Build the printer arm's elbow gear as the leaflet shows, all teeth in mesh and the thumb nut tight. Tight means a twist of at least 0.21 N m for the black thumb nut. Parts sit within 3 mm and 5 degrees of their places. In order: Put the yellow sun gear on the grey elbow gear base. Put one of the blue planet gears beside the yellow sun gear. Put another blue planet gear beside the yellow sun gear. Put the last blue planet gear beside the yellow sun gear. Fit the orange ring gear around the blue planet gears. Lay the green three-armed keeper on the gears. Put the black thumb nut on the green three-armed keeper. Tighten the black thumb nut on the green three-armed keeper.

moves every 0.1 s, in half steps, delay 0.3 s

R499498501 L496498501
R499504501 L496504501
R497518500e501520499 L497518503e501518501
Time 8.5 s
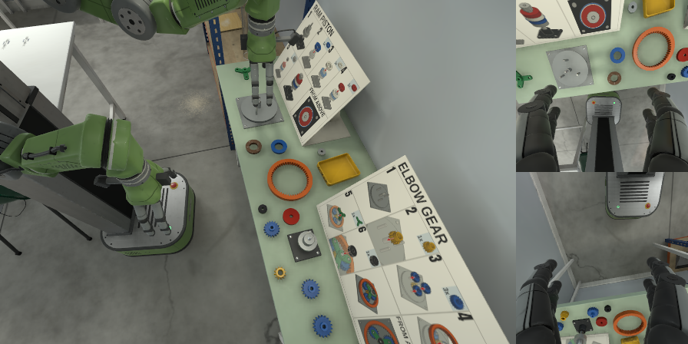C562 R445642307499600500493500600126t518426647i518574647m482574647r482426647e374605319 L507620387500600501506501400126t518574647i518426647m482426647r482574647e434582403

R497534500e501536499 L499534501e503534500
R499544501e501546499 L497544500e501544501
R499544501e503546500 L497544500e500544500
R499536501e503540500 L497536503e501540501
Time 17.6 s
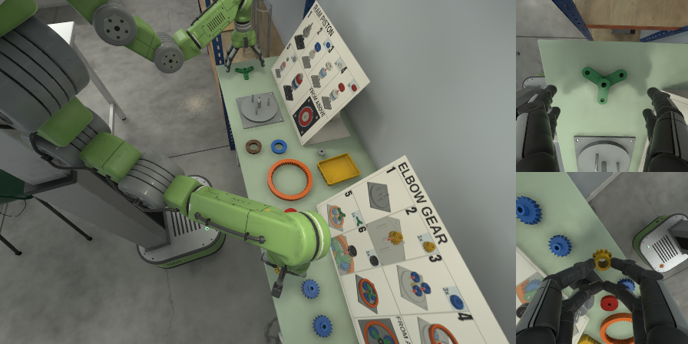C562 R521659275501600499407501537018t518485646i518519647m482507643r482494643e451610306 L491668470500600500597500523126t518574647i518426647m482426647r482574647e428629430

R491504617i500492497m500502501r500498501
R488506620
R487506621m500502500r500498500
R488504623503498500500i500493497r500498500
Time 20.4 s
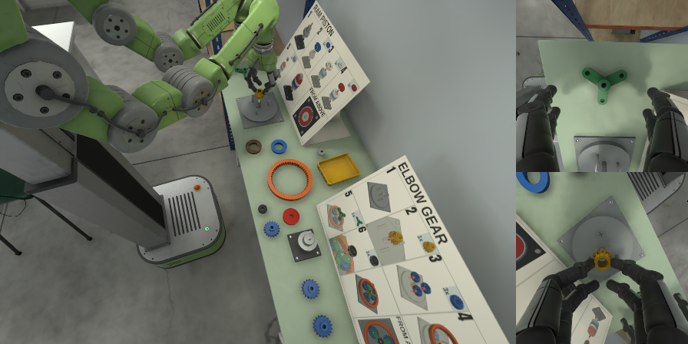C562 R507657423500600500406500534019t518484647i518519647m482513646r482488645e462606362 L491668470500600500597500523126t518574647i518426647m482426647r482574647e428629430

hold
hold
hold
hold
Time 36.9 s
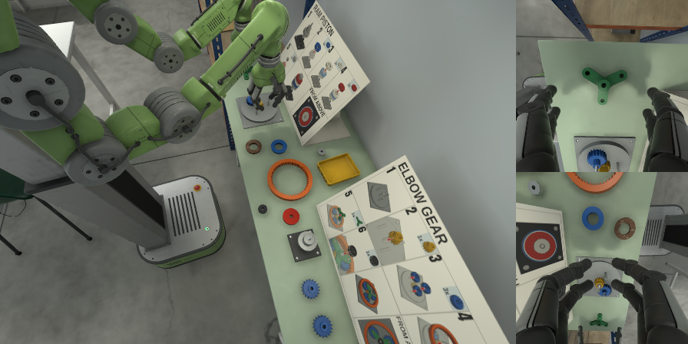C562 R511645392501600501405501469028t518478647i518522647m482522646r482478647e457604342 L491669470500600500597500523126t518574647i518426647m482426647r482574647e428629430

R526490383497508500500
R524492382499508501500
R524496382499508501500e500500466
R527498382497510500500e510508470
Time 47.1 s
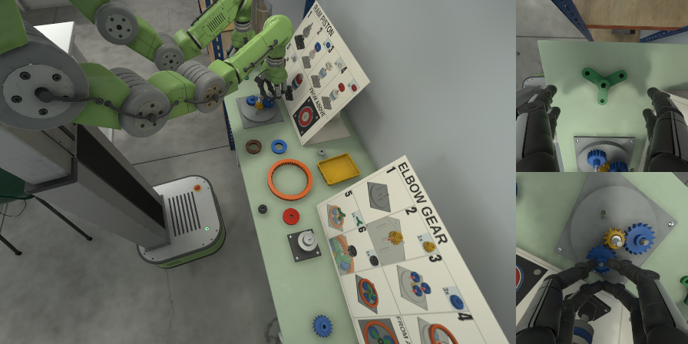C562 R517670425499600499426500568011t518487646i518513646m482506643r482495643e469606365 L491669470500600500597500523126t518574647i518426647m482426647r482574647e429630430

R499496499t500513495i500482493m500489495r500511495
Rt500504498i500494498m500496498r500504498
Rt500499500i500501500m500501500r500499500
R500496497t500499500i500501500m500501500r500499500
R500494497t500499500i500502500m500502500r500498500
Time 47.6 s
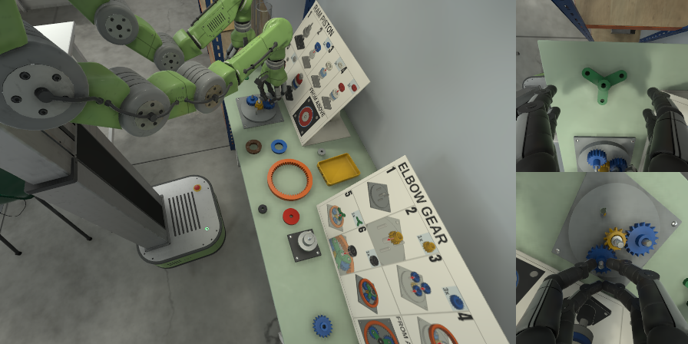C562 R517672425500600499426500568011t518486646i518513646m482506643r482495643e469606365 L491669470500600500597500523126t518574647i518426647m482426647r482574647e429629430

Rt500498500i500502500m500502500r500498500
R497494497t500494500i500505500m500507501r500492501
R497486497t500494500i500506500m500510502r500489502
R497464497t500496500m500510502r500489502
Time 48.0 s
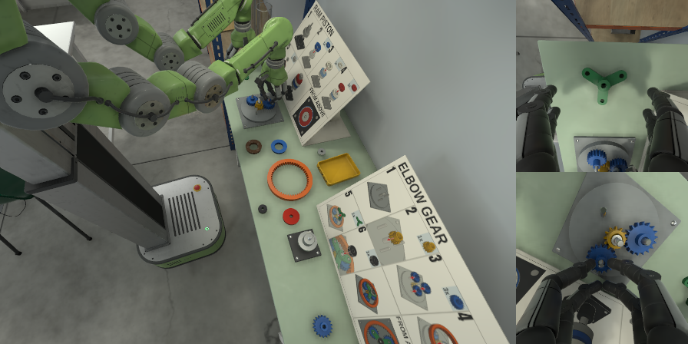C562 R518672425500600500426500568016t518484647i518516646m482508643r482492644e469606366 L491669470500600500597500523126t518574647i518426647m482426647r482574647e429629430

R497442494m500508502r500492502
R499424490
R500416480500498500500m500503501
R505420459500494500500
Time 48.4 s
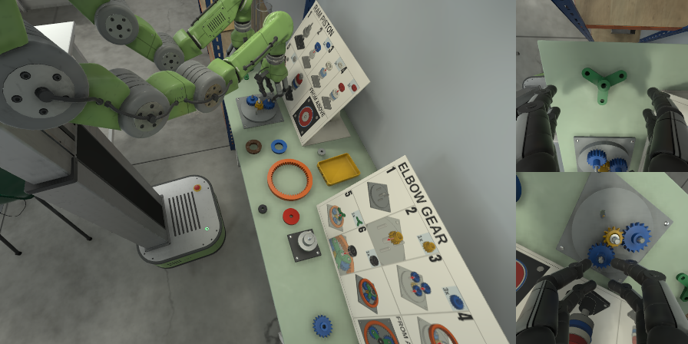C562 R518666425500600500426500568027t518478647i518521646m482518645r482482646e469605365 L491669470500600500597500523126t518574647i518426647m482426647r482574647e429629430

R508432434497492500500r500499500
R511456408497488500500m500501500
R514478391499484501500
R513494384497484503500
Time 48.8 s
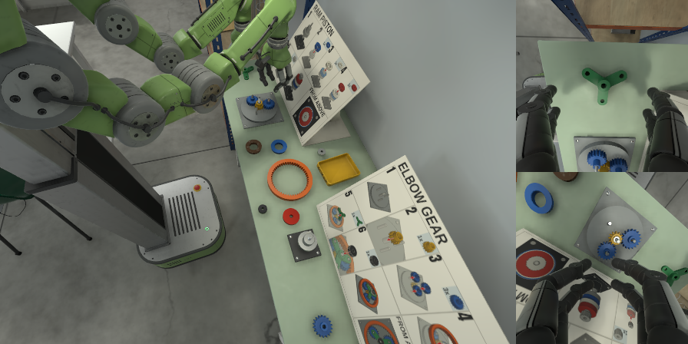C562 R518651421501600501425500566028t518478647i518522646m482521646r482479647e468603363 L491669470500600500597500523126t518574647i518426647m482426647r482574647e429629430

R513500381499484501500e484502435 Le503498500
R513506379499482501500
R513510376496482501500
R516510373496482501500
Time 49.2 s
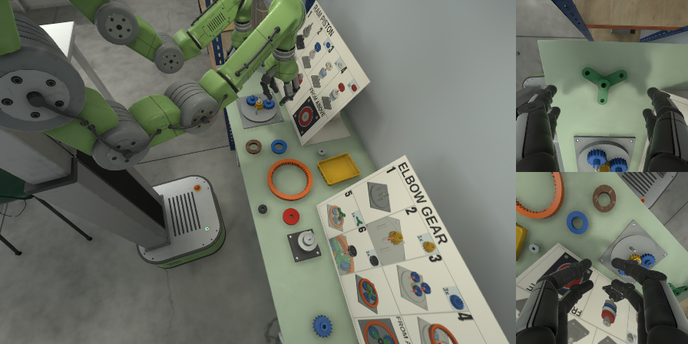C562 R521645399501600501418500558028t518478647i518522646m482522646r482478647e466605350 L491669470500600500597500523126t518574647i518426647m482426647r482574647e429629430

R519508373497482500500
R517506374497484500500
R513502379499484501500
R514504383499482501500
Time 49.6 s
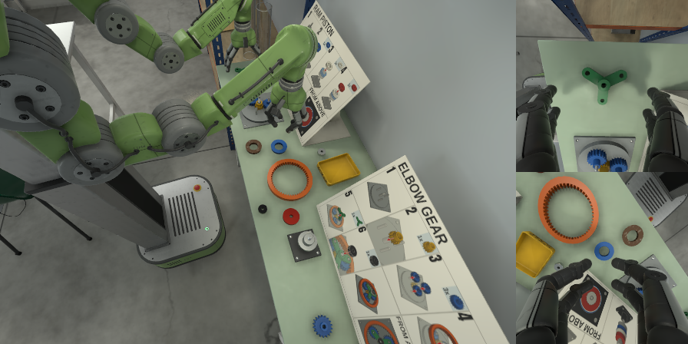C562 R525646369501600500411500545028t518478647i518522646m482522646r482478647e461606335 L491668470500600500597500523126t518574647i518426647m482426647r482574647e429629430

R519506384497482500500
R520504383497484500500
R520504380497484500500
R522502379499482499500
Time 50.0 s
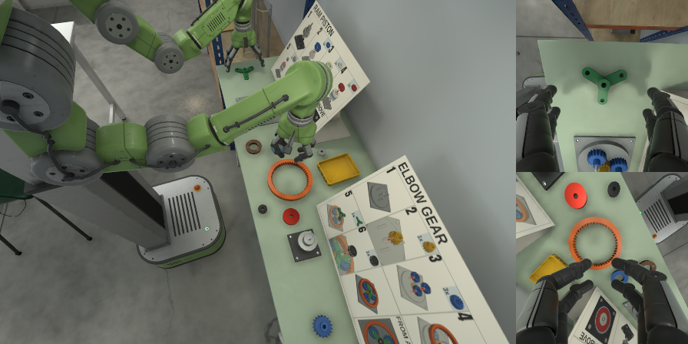C562 R528647346500600501406500535028t518478647i518522646m482522646r482478647e458606325 L491668470500600500597500523126t518574647i518426647m482426647r482574647e429629430

R522502379499482499500
R519504381497484500500
R516508381497484500500
R514508377499482499500
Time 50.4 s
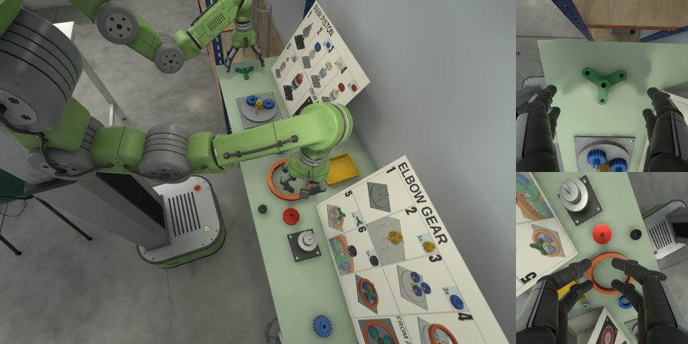C562 R533648317501600501402500521028t518478647i518522646m482522646r482478647e459605317 L491668470500600500597500523126t518574647i518426647m482426647r482574647e429629430

R513504373499482499500
R513502376499484499500
R517500377499484499500
R519502379497482500500
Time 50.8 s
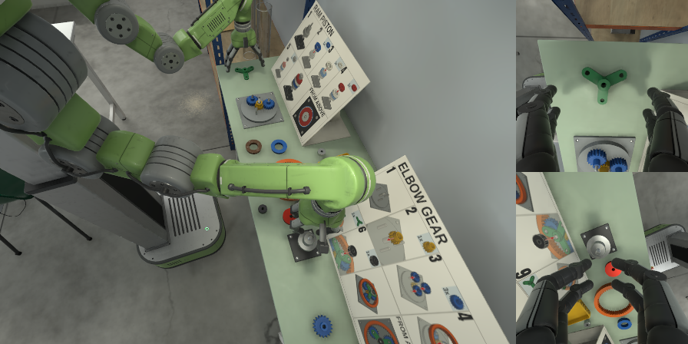C562 R537650291500600501400500508028t518478647i518522646m482522646r482478647e464603309 L491668470500600500597500523126t518574647i518426647m482426647r482574647e429629430

R520506380497482500500
R516514384499484499500
R511524397497486497500
R505542422497490497500
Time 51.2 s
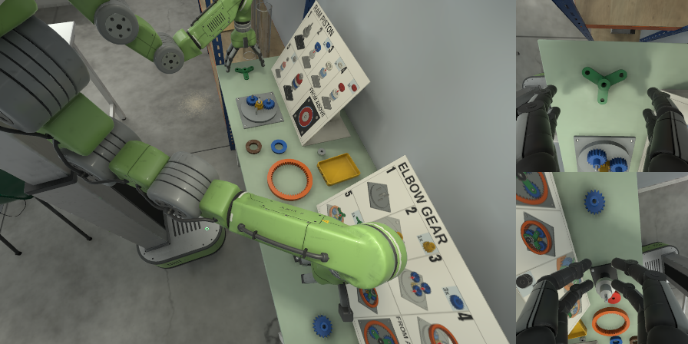C562 R542651264500600500400500495028t518478647i518522646m482522646r482478647e472598297 L491668470500600500597500523126t518574647i518426647m482426647r482574647e429629430

R501554446497494497500
R499558473497496497500
R496552493
R496532501
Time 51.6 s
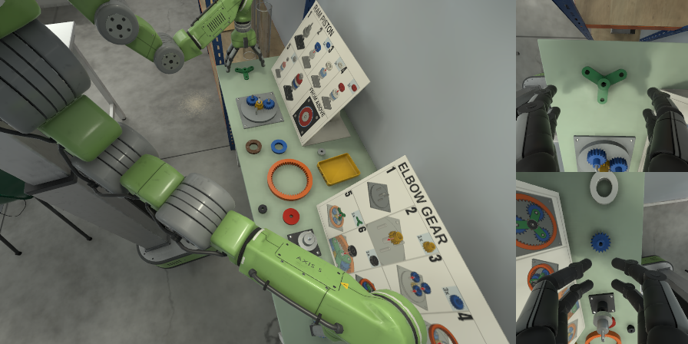C562 R544658243499600501401499485028t518478647i518522646m482522646r482478647e479595285 L491668470500600500597500523126t518574647i518426647m482426647r482574647e429629430

hold
hold
R499498501
R499502501
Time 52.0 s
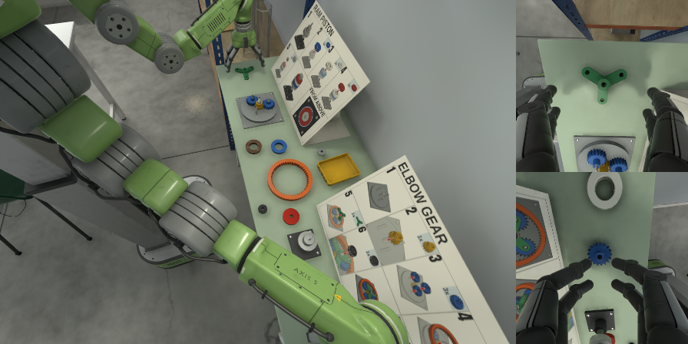C562 R544667241500600500401500484028t518478647i518522646m482522646r482478647e479599283 L491668470500600500597500523126t518574647i518426647m482426647r482574647e429629430

R503516503
R506532503
R504536504
R500528506
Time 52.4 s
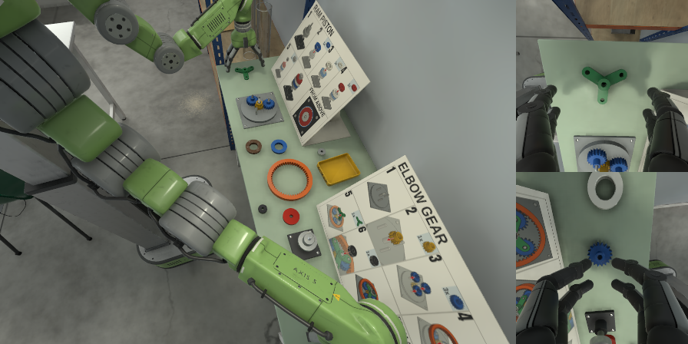C562 R544668241501600500401501484028t518478647i518522646m482522646r482478647e479599283 L491668470500600500597500523126t518574647i518426647m482426647r482574647e429629430

R497514503
hold
hold
hold
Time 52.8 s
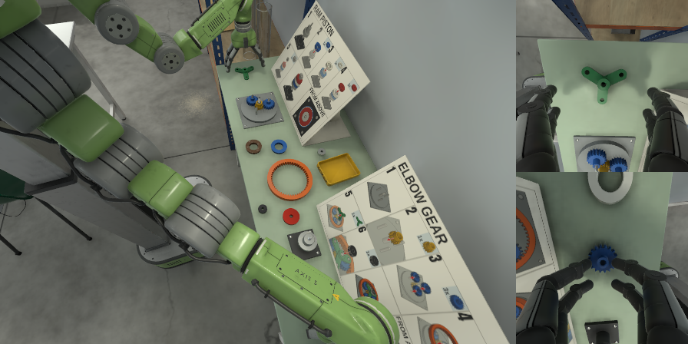C562 R545676242500600500401500484028t518478647i518522646m482522646r482478647e481601283 L492668470500600500597500523126t518574647i518426647m482426647r482574647e429629430

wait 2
R497498503
R496496504
R496496504
hold
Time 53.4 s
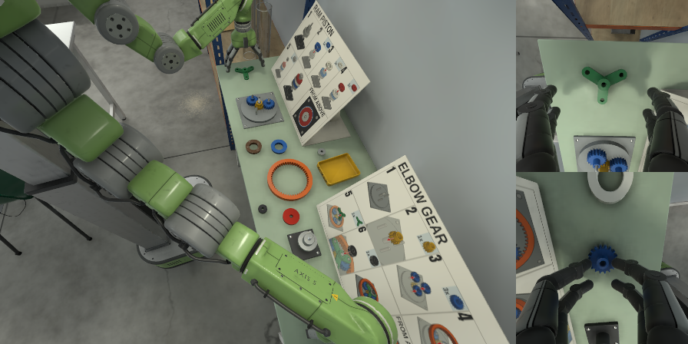C562 R545676242501600500401500484028t518478647i518522646m482522646r482478647e481601283 L491668470500600500597500523126t518574647i518426647m482426647r482574647e429629430

hold
hold
R496504501t500506500i500495500m500495500r500505500
R494508500t500511500i500489500m500489500r500511500
Rt500504499i500494499m500494499r500506499
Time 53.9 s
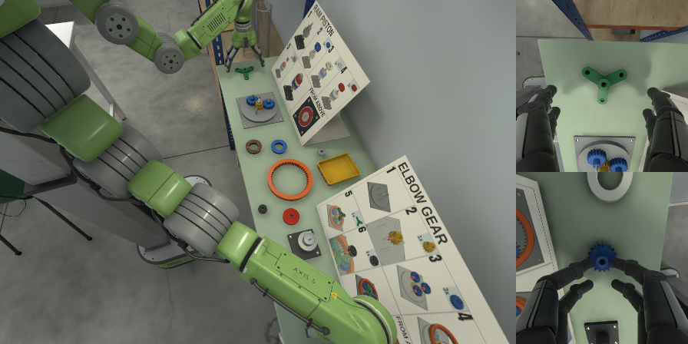C562 R545675242501600499401501484028t518478647i518522646m482522646r482478647e480601283 L491668470500600500597500523126t518574647i518426647m482426647r482574647e429629430

R497502500t500510496i500485494m500485494r500515494
Rt500515493i500478490m500479490r500521490
Rt500516493i500478490m500480490r500520490
Rm500486494r500514494
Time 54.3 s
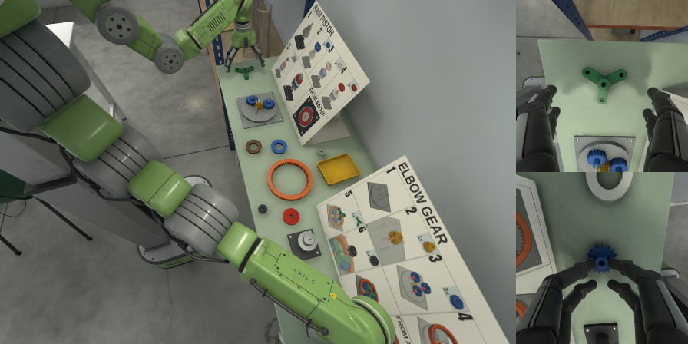C562 R545676242501600499401501484015t518485647i518515647m482515646r482486647e480602283 L491668470500600500597500523126t518574647i518426647m482426647r482574647e429629430

R496500501t500515494i500478490
R496496501e503492500
R496490507500498500500
R495468527500490500500
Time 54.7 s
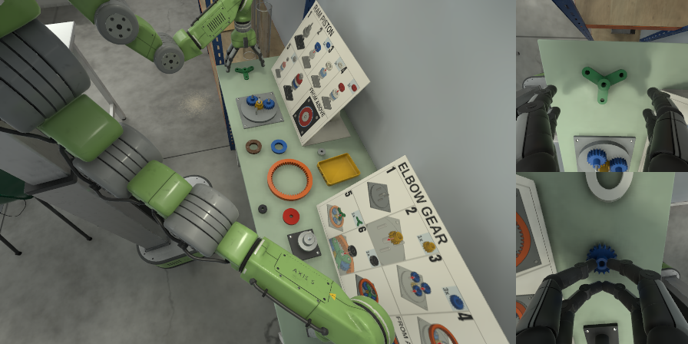C562 R545677242501600499401501484011t518487645i518514645m482506642r482495642e480602283 L491668470500600500597500523126t518574647i518426647m482426647r482574647e429629430

R494442551500480500500
R489426572500474500500
R486422589500470500500
R486422595501468501500
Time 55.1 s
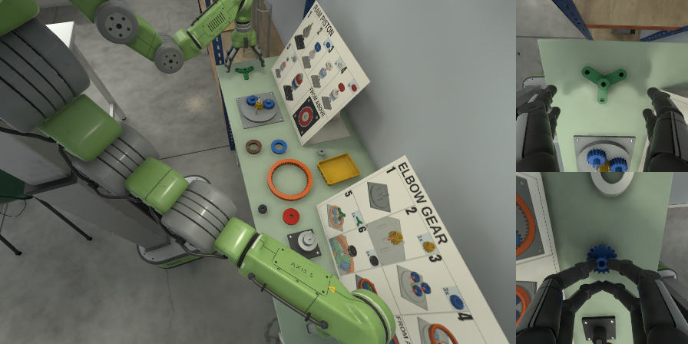C562 R544674244501600499402501481011t518487646i518514645m482506643r482495643e479601285 L492668470499600501597500523126t518574647i518426647m482426647r482574647e428629430

R486424595501466501500
R485428596501466501500
R482434602501464501500
R480446609500464503500
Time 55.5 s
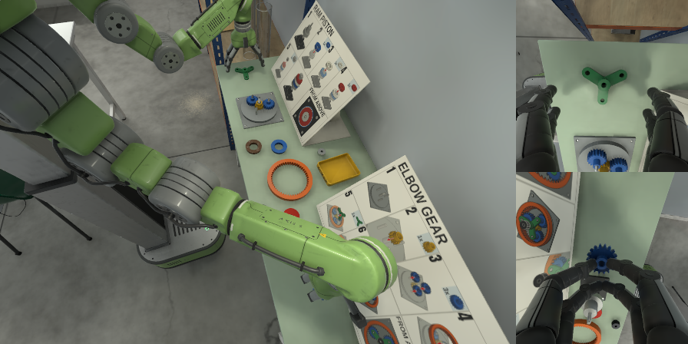C562 R542656265502600499410501457011t518487646i518514645m482506643r482495643e472600295 L491668470500600500597500523126t518574647i518426647m482426647r482574647e428629430

R479458613501462504500
R473468616503460503500e477502539
R470476616501460501500e475516538
R469490614501462501500e477520536
